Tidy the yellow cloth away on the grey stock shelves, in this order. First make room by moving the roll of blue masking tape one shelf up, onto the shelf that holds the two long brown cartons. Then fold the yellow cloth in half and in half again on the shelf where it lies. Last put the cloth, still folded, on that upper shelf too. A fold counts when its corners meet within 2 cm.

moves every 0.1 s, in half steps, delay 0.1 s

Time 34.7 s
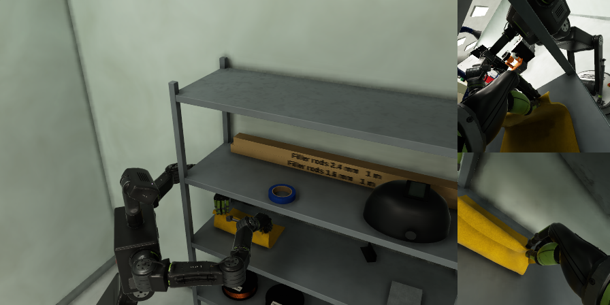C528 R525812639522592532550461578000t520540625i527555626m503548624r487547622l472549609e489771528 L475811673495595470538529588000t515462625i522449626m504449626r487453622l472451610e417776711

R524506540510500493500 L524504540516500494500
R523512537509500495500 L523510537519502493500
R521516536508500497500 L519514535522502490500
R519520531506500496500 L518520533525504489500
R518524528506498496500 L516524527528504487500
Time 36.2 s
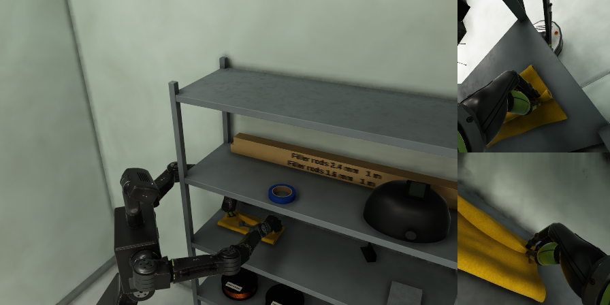C528 R539832660525588541546452575000t520540625i527555626m503549624r487547622l472549609e485784555 L488831696525591534545458578000t515463625i522449626m504449625r487453622l472451610e418773710

hold
hold
hold
R495498497 L496496498
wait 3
R494498493 L503498503
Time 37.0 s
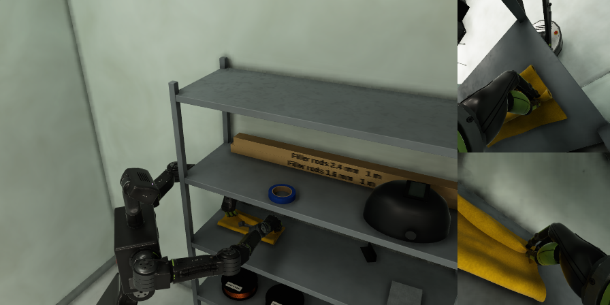C528 R539832660525588541546452575000t520540625i527555626m503549624r487547622l472549609e486784554 L488831696525591534546458578000t515463625i522449626m504449625r487453622l472451610e418773710

R493496490 L507498510
R494498489 L508498512
R494498489 L508498512
hold
hold
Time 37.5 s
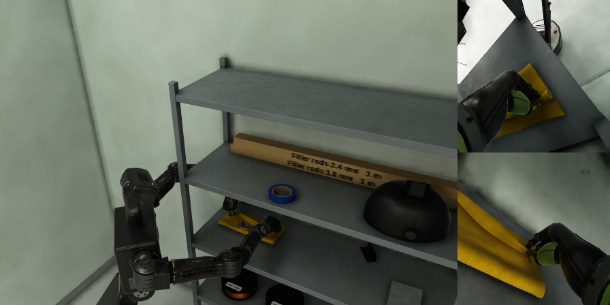C528 R539832659525588541546452575000t520540625i527555626m503549624r487547622l472549609e486785552 L490831699525591534546458578000t515463625i522449626m504449625r487453622l472451610e419773709

hold
L498498499
hold
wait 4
R494492495 L495492496t504468485
R494488493t498520491i493489495m501502499r499508501l498507502 L494488493t503480491i498508496m500500498r499492501l499494501
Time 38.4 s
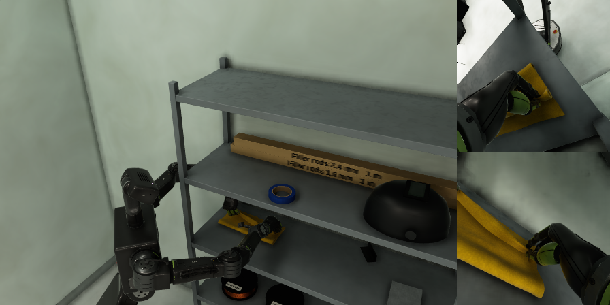C528 R538832659525588541546452575000t520540625i527555626m503549624r487547622l472549609e486785552 L490831699525591534546458578000t515463625i522449626m504449625r487453622l472451610e419773709

R495486491t496494498i495507499m500518501r499519502l498518502 L499488497503500497500t501504499i499488501m500483501r499476502l497480502
R496486494t496478500i495521499m500529502r499526501l500530500 L504492506505500494500t500521500i499477500m500472501r499468501l499474500
R502486501503502499500t497472500i499523499m501523501r500525500 L510494518512502488500t501527501i499474499m500476500r500479499l502476499
R508488512507504494500t499477500i498518499m501514499r501514498l502514498 L514492526517504482500t500521500r502493498
R513492528511504490500t500490499i499507499m501506499r501507498l502506499 L518492533522504477500t500508499r501497498l502492499
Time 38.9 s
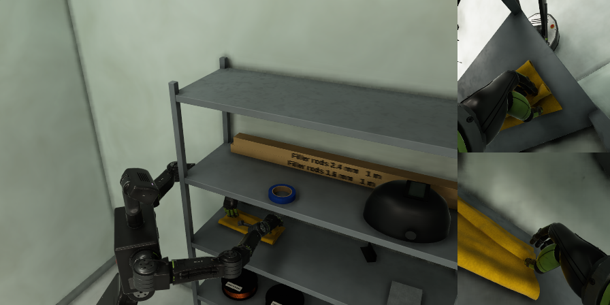C528 R539828659526587542546451574042t515519625i522577626m504575626r486576623l471578610e487784551 L492829702531586539543450575044t515483625i521425626m504422626r486423623l471423610e418773710

R519494540517506488500t500498500i499501500m500503500 L521492536523504478500t500501500i500498500
R524494544519508487500 L520494538523504478500
R525494540519510487500 L520492538521504479500
R523484537515508487500 L518480533516504485500
R521472532510504492500 L513466528510502492500
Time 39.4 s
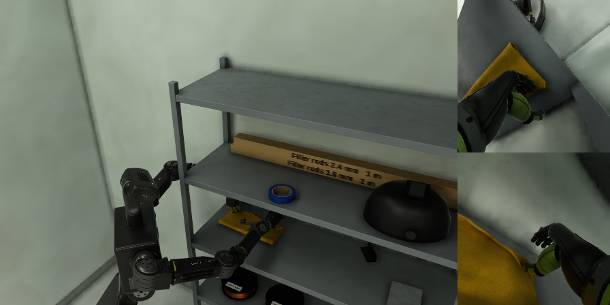C528 R546827670538577552544436563051t515514624i521580625m504579625r487580621l473582609e480795563 L498827713549569553534429561051t515486625i521421625m504420625r487421621l473418610e413772712

R514464522506502496500 L510462520
R508462512 L506466511501500498500
R501474503 L503478503501500498500
hold
hold
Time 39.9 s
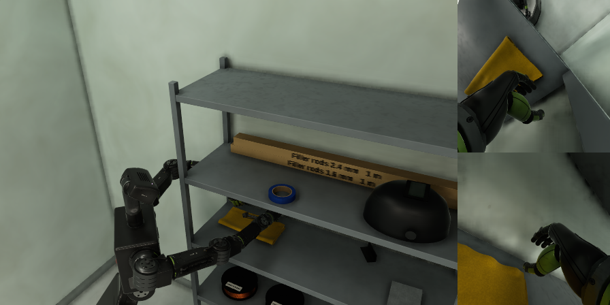C528 R550819676541574554543433560051t515514624i521580625m504579625r487580621l473582609e475789574 L501820717551566555532426559051t515486625i521421625m504420625r487421621l473418610e414770712

hold
hold
hold
R492498494 L497496497
hold
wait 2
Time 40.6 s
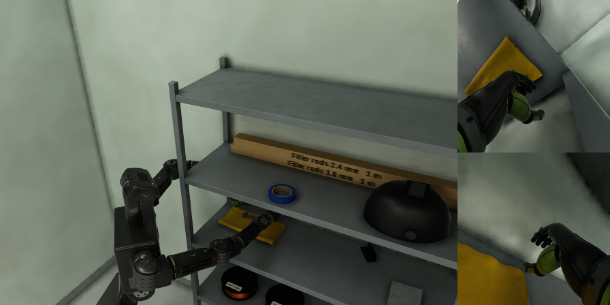C528 R549820676541574554543433560051t515514624i521580625m504579625r487580621l473582609e476790574 L501820717551566555532426559051t515486625i521421625m504420625r487421621l473418610e414770712

R493496486497502501500 L492498494495494497500t500496500i500502500m500501500r500504500l500504500
R492494474 L485500489490486493500t501487498i500506499m500503499
R493490464497504503500 L480502482484480491500t500495499i500502500m500501500r500503500
R491490458495504506500 L475504478481476489500t501487497i500507499m500505499
R490490454492504507500 L472504479479472488500t499504501i500500501m500502501
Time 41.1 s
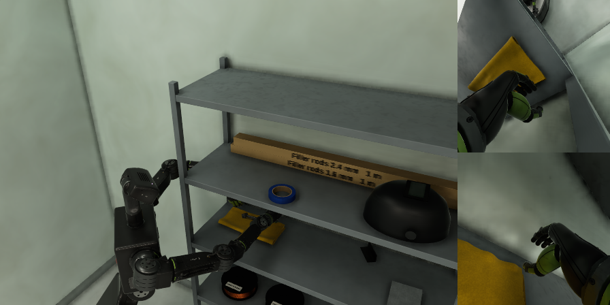C528 R549819671541575551545434560051t515514624i521580625m504579625r487580621l473582609e479792566 L498820715549568555523429567039t516478624i521425625m504422625r487424621l473422610e410771713

R492490450492504507500 L472506480479472488500
R493490448491504509500 L472506480479472488500
R492492446491506509500 L472504480482472487500
R493490444491506509500 L473502481482474487500
R495490443491504509500 L476502480479474488500
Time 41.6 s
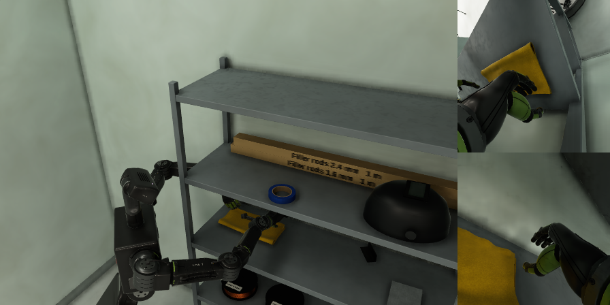C528 R547817658538582544553443562051t515514624i521580625m504579625r487580621l473582609e486789551 L491823710542573554496442582042t515481625i521425626m504424626r487424621l473422610e400773716

R497492444491504509500 L481502480477472492500
R497494444492504507500 L484500482478472494500
R502496444492504507500 L490498484479472497500
R504496444492504507500 L492498483478472501500
R505498447492504507500 L497496483477472503500
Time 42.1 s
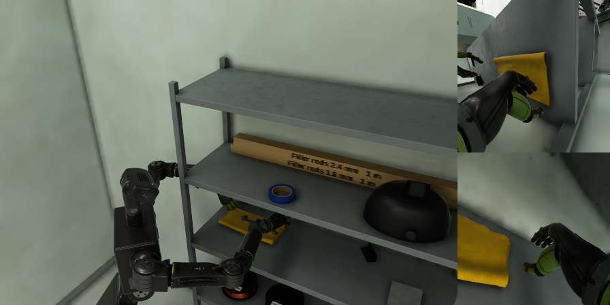C528 R547816643533587536560451564051t515514624i521580625m504579625r487580621l473582609e489784538 L486824706534580549470460587042t515481625i521425626m504424626r487424621l473422610e392775717

R506500450492504507500 L499496484479472503500
R510500450492504507500 L499496484479472503500
R511500448492506507500 L498496486477472503500e502496501
R514502447493504506500e500496471 L498496486477472503500e499492502
R513502449493504506500 L498498486477472503500e500496500
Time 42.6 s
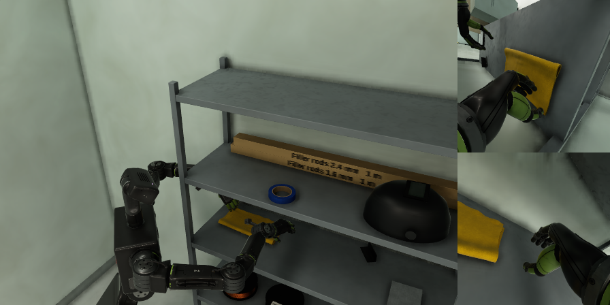C528 R549817629528592528566461564051t515514624i521580625m504579625r487580621l473582609e489780529 L485824702520591537448477583042t515481625i521425626m504424626r487424621l473422610e392775717

R512506446493504506500 L498498486479472503500
R513498449495504506500 L498496486479472503500
R510502454495504506500 L496496485477472503500
R510502459496504505500 L496496485477474503500
R510502465496502505500 L498496486479474503500
